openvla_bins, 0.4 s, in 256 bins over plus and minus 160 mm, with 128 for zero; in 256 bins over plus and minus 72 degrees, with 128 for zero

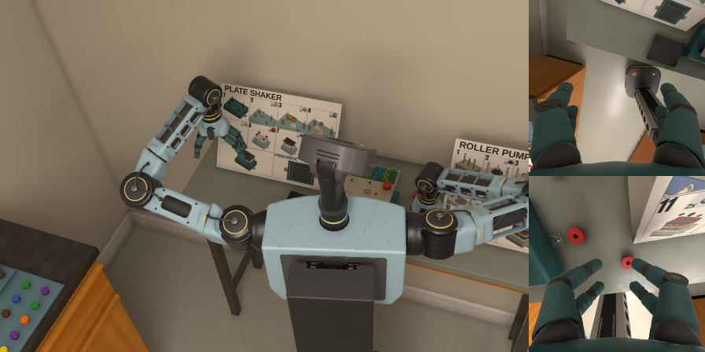R 480 150 1905, 12 66 75, 85 31 -42, 38, tips 19 -27 131, 19 27 131, -19 26 131, -19 -27 131. L -126 -74 1819, 12 66 75, 98 1 -17, 112, tips 19 66 131, 19 -66 131, -19 -66 131, -19 66 131. Base. Camera 1638, -12 -65 -75

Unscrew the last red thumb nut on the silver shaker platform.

104 94 137 138 183 191 87 128 128 128 128 128 128 128 128 128 128 128 128 128 128 128 128 128 128 255 128 128 128 128 128 128 128 128 128 128 128 128 128 128 128
